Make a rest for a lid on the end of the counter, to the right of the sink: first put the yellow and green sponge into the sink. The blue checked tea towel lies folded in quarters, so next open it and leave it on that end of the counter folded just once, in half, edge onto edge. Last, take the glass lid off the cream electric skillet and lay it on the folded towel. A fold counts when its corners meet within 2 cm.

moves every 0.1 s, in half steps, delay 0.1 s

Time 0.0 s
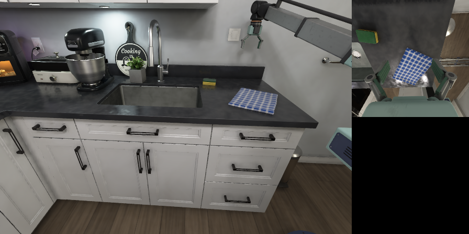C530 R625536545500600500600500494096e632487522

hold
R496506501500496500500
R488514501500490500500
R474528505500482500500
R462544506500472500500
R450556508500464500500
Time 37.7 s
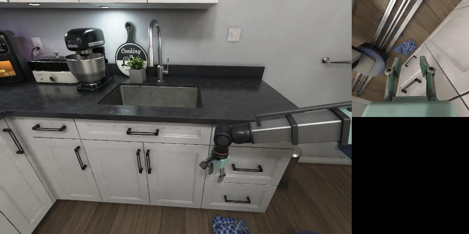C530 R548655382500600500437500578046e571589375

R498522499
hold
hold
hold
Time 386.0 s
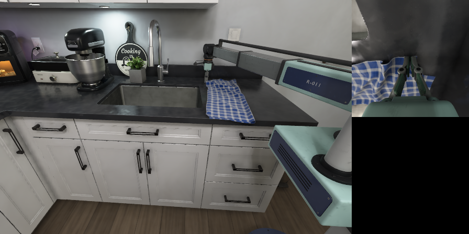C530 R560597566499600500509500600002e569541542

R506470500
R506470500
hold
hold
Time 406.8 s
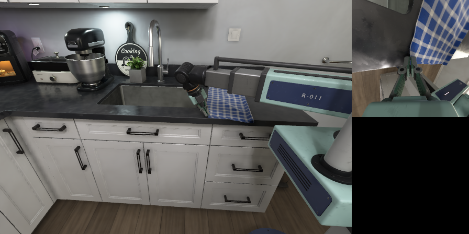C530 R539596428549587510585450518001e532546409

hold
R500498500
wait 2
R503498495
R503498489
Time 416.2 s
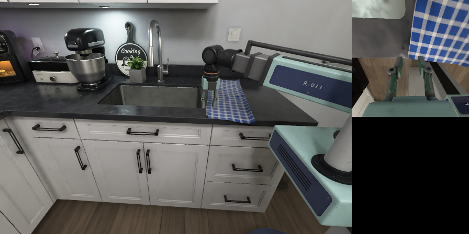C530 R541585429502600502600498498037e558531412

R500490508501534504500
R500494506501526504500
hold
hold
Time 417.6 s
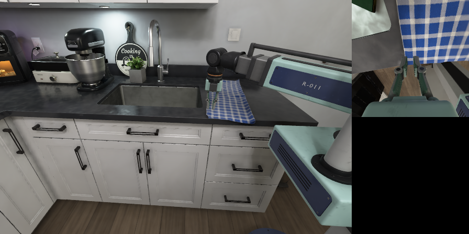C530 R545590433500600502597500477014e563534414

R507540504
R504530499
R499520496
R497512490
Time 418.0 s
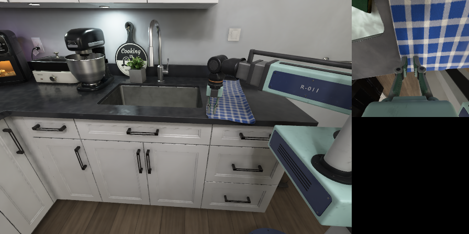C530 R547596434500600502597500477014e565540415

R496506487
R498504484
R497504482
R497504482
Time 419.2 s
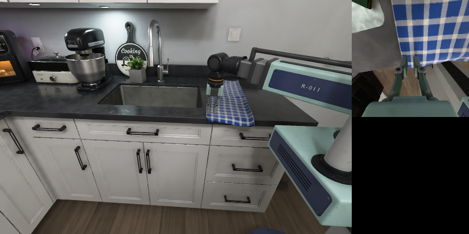C530 R545592429500600502597500477014e564537411

R474452491
R475462492
R483476492
hold
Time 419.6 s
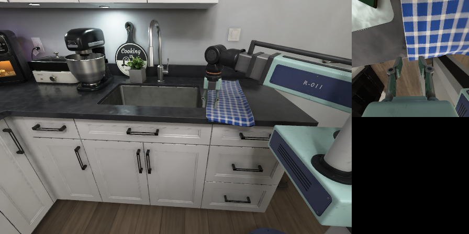C530 R542584428500600502597500477040e561531411

hold
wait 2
R499502498500494500500
R499504496499488498497
R498508492499476496500
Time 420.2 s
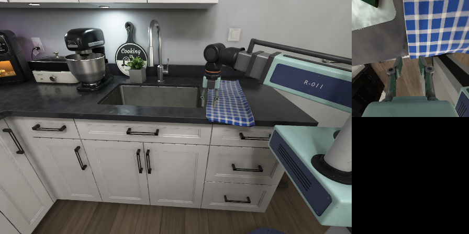C530 R541583427500600502597500478040e559530410

R497510488501466496496
R496512487501458496500
R498512484501454496500
R497512482500452494500
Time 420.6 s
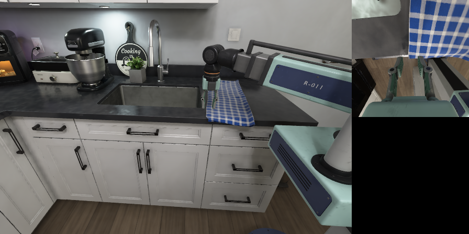C530 R540585426502600502600498494036e558531409

R497512482500450494497
R498512484500450494500
R498512486500450494500
R498512486500452494500
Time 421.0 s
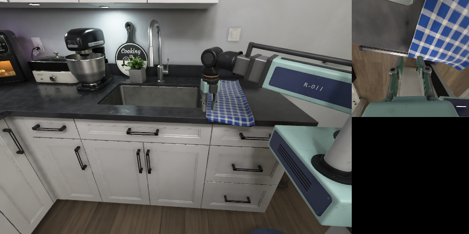C530 R540587423505600504598495521033e557533406

R498514484500452494497
R500514485500452494500
R501514487501454496500
R499514490499460496500
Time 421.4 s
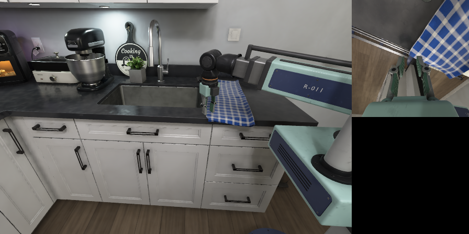C530 R540589421507600505588491547030e556535403

R498514492499470498500
R496524493499482498500
R496532493
R493532491
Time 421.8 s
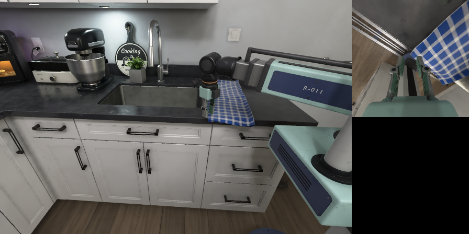C530 R539591419507599507577490563030e556537401

R489522491
R484512488
R484508486
R484508486
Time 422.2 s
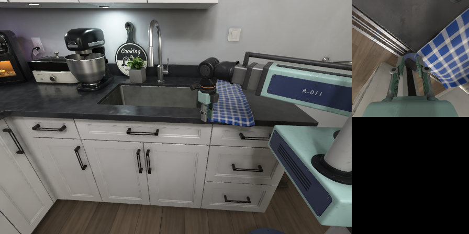C530 R538596418508599507576490564030e554540400

R487508489
R489508491
R492510494
R495512495
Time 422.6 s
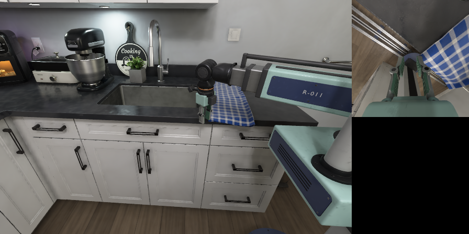C530 R535597416508599507576490564030e552541398

R498512499
R500514500
R500514500
R497512497
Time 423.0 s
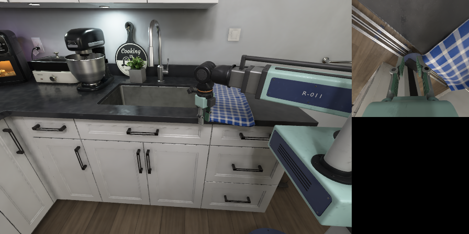C530 R535599415508599507577490564030e552543398

R492508492
R486502487
R484494486
R484476488
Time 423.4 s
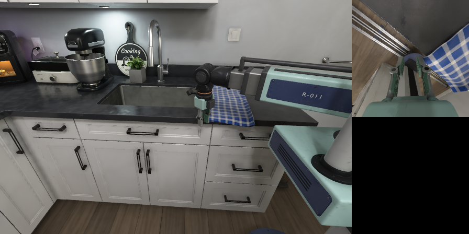C530 R534601414508599507577490563030e551544397

R489456491
R492444494
R497444497
R501460502500506500500
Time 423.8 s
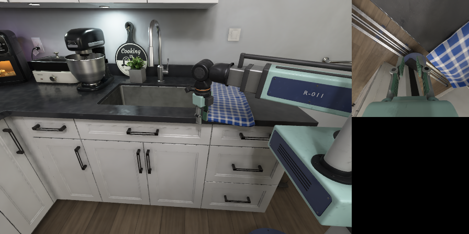C530 R532595413508599507577490564030e549539396

R504476507501514502500
R508486514501526502500
R512490521499534504503
R515488525499542504500
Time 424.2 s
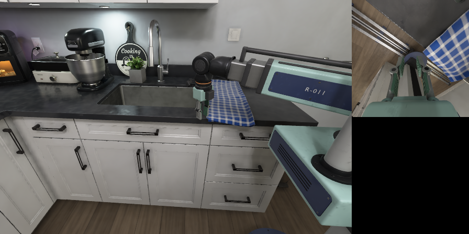C530 R532590413507600507580490559030e549535397

R516488529500546506505
R516488529500550506500
R518488528500550506500
R518488528500550506500
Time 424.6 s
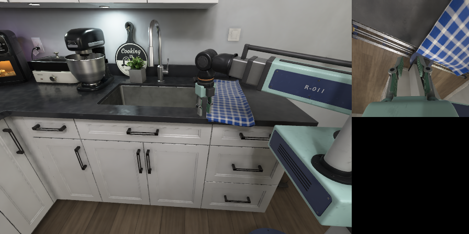C530 R535588418506600505593493537035e552533401

R518488528500548506503
R516488529500550506500
R516488529499548504500
R516488527499548504500
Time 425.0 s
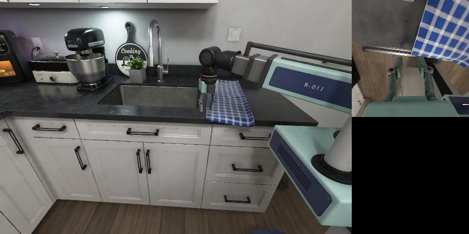C530 R538586422503600503599497510038e556532406

R515490525499544504500
R514492521501538504500
R511494516501528504500
R507496509501518502500
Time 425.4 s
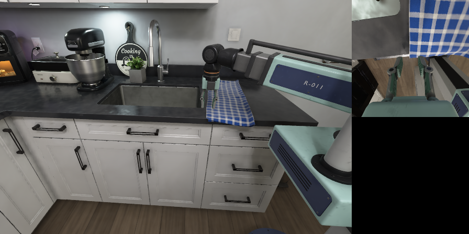C530 R540584426501600502599499485038e559530410

hold
R501500502
hold
hold
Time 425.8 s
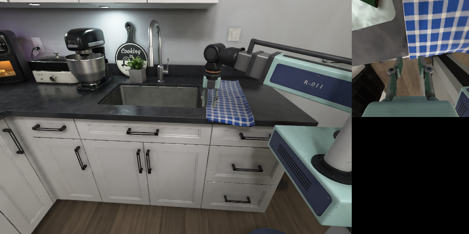C530 R541583428500600502597500477038e560530410

R507498519500500500503
R517498539500498500507
R533496572
R544494598500498500509
R553494620500498500500
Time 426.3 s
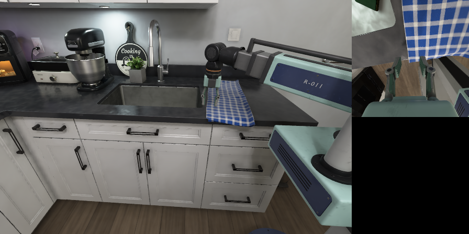C530 R543583433500600502597500477045e561530415

R558492631500498500504
R559492635
R561492636502498499504
R561494636502498499500
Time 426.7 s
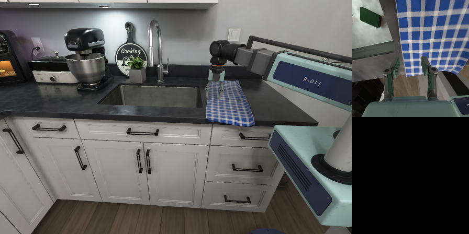C530 R552582453500600501598500478053e567528432

R561496636502496499500
R559498637
R558500638
R558504638
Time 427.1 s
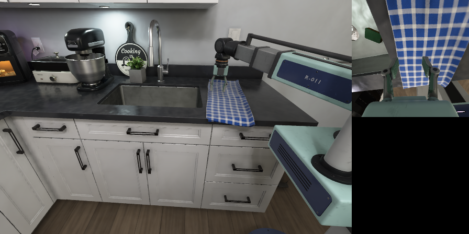C530 R562581475500600502598501480057e575527452

R558506638502500499503
R558510638
R558512638
R556514638
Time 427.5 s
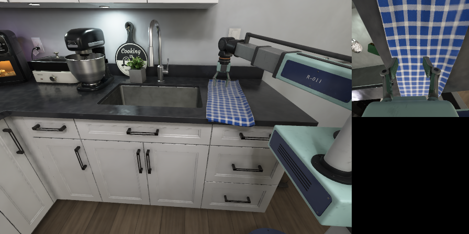C530 R571582497500600502598501480060e581528473

R556514638
R556514638
R556516638
R558516639
